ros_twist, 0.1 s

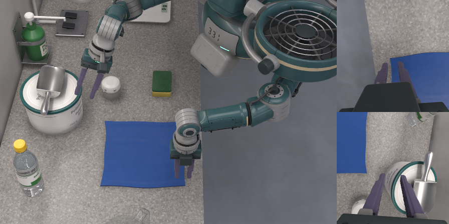R 495 -191 162, 39 -10 -92, 68 -64 36, 34. L 437 168 69, 0 0 -100, 73 -68 0, 22. Camera 1048 695 1278, -46 -45 -76, -72 69 3

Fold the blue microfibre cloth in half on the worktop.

right_twist: {linear: {x: -0.184, y: 0.141, z: -0.076}, angular: {x: 0.06, y: 0.27, z: 0.05}}
right_gripper: {position: 0.029}
left_twist: {linear: {x: 0.000, y: 0.000, z: 0.000}, angular: {x: 0.00, y: 0.00, z: 0.00}}
left_gripper: {position: 0.022}
